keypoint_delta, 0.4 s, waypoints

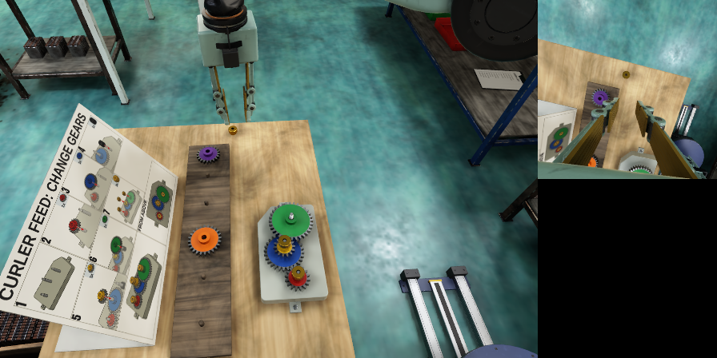R -87 578 676, 1 100 -1, 99 -1 17, 42. Base. Camera 719, 0 78 62, 100 1 0

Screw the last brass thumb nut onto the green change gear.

R485501542501501491495501513
